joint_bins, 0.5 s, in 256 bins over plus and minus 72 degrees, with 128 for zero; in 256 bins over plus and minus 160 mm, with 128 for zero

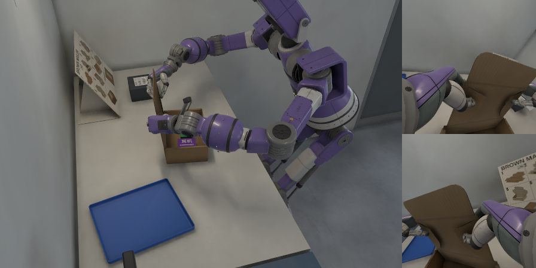R joints 81 46 -46 104 62 -45 73, 612 -79 191, 11 81 -57, 99 -14 0, 3, tips 16 35 121, 20 52 124, 5 52 123, -12 51 120. L joints 103 47 -74 84 109 -35 33, 636 81 193, -9 -81 -57, -99 11 0, 1, tips 15 -36 124, 20 -53 125, 5 -52 123, -12 -52 120. Torso joints 384. Base. Camera 758 1210 1063, -19 -74 -64, -97 25 0

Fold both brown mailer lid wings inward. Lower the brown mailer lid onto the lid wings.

128 128 128 128 128 128 128 0 128 132 126 127 123 127 128 125 128 128 129 129 128 128 128 128 128 128 128 0 128 128 128 128 128 128 128 128 128 128 128 128 128 128 128 128
